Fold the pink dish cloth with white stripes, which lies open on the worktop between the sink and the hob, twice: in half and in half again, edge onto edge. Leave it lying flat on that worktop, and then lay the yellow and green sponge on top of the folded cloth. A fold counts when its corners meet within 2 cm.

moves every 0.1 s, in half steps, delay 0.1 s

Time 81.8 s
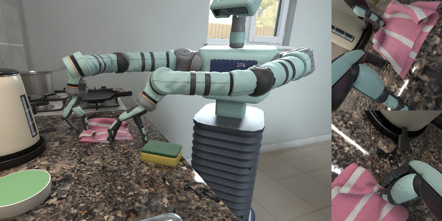C516 R433561401549586511415550482001t513535603i518548604m503549604e448510475 L473564389500599488599501512081t513510603i518410604m503408605e569518400

L533500510e523534486
L528500510m500502500e518530490
L526500508i499501500e515524493
L516498505e508514497
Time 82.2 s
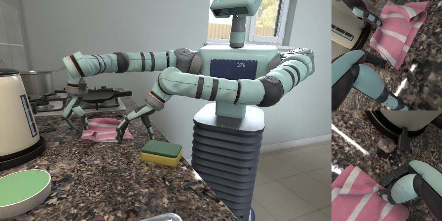C516 R433561401549586511415550482001t513535603i518548604m503549604e448510475 L479564391500599488599501512081t513510603i518410604m504410605e575525396

hold
Li500502501
Li500502501m500501501
Li501502500
Li501503500
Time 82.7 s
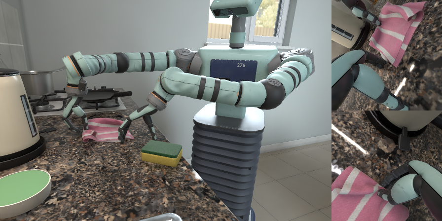C516 R433561401549586511415550482001t513535603i518548604m503549604e448510475 L480564391501599488599501512081t513510603i517411604m503410605e576527395

L504500501
Li500503501
Li500504501
Li500506502
Li500507502
Li499508502
Li499508502
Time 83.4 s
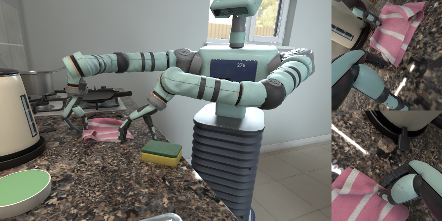C516 R433561401549586511415550482001t513535603i518548604m503549604e448510475 L480564391500599488599501512081t513510603i518415605m503411606e576527395

Li499509502
Lm500499500
L504502501499498498500i500509502
hold
Li501508501
hold
